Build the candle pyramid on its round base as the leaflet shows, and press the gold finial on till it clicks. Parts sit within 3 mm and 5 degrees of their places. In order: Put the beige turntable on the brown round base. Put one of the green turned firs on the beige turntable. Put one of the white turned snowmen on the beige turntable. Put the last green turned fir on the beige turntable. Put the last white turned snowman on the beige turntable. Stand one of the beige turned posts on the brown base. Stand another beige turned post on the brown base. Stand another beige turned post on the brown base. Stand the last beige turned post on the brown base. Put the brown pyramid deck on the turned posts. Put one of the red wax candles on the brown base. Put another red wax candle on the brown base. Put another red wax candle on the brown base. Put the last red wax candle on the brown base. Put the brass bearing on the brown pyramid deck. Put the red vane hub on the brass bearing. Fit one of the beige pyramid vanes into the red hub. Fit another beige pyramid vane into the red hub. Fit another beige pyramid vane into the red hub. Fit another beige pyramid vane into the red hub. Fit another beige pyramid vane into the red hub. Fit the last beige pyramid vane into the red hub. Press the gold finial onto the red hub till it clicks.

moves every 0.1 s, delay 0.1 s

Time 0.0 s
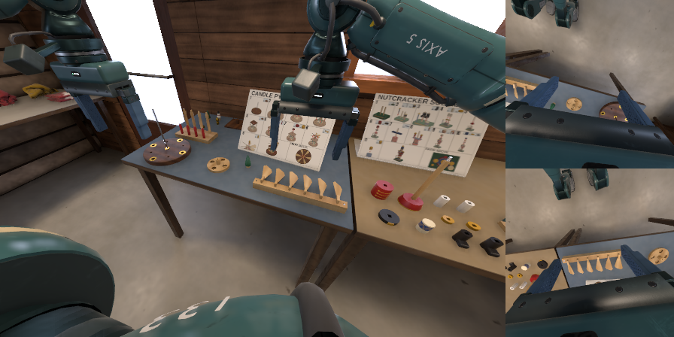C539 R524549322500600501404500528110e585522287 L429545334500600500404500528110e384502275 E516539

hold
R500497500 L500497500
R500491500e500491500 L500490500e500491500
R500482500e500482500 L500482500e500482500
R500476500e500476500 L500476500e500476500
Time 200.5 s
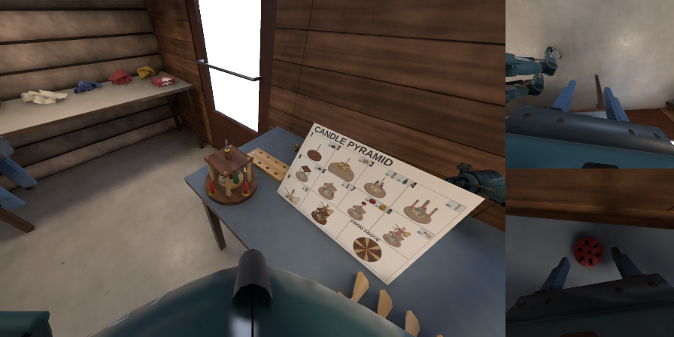C543 R658632349521588543589501455078e628548263 L381571305500600500455500589051e364540236 E500543

R503512506
R502507503
hold
R500500500
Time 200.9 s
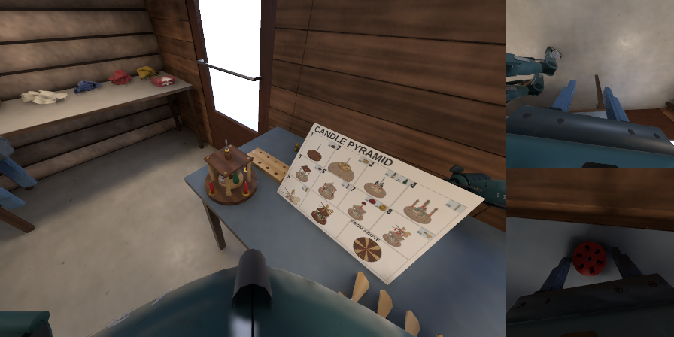C543 R659636352521588543589501455078e627550266 L381571305500600500455500589051e364540236 E500543

R500500500500500500477
hold
hold
hold
hold
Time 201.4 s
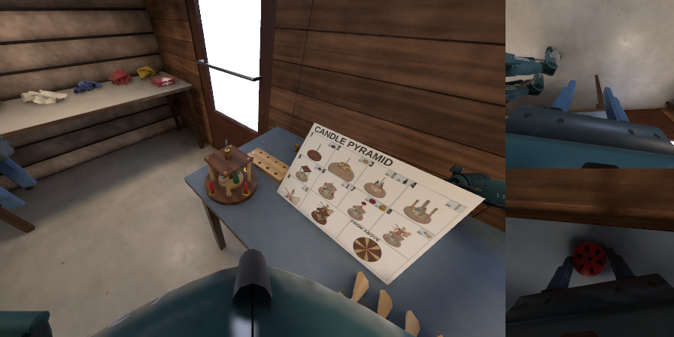C543 R659636352521588543589501454057e627550266 L381571305500600500455500589051e364540236 E500543

hold
R500501500500500500497
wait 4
R500493500500500500504
R498484501500499500500
R491472505500498500500
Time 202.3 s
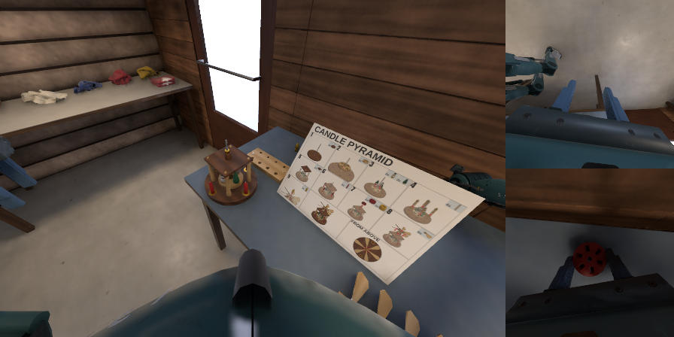C543 R658633352521588543589501455057e627548265 L381571305500600500455500589051e364540236 E500543

R480464510500497500500
R468460517500496500500
R460461521500494500500e499485503 Le500501500
R455463524500493500500e497486508
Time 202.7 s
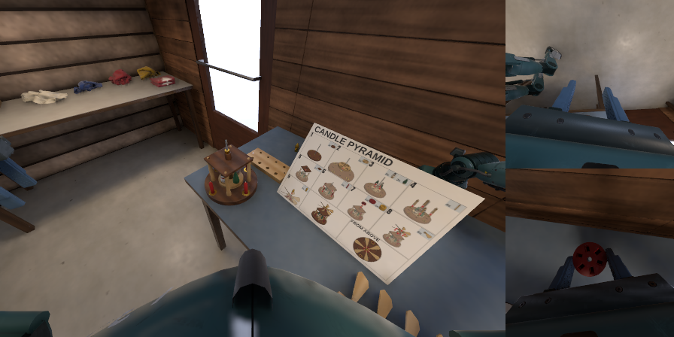C543 R646617358518588545592501461057e628542263 L381571305500600500455500589051e364540236 E500543

R454465524500492500500e495488512
R452467524500492501500e493489515
R453467524499491501500
R452466524499490500500
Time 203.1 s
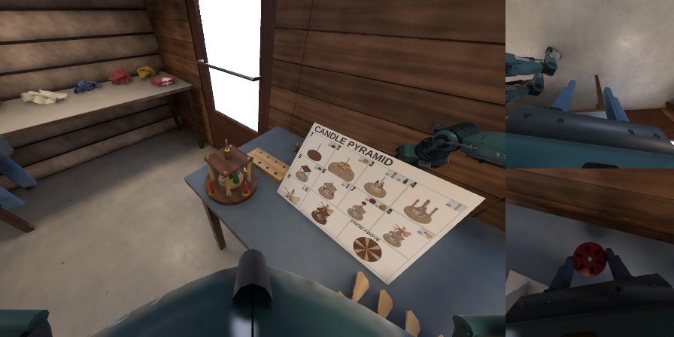C543 R626602368513588546596501472057e626537269 L381570305500600500455500589051e364540236 E500543

R453466523500489500500
R452467523500489500500
R453468523500489500500
R452467524500488501500
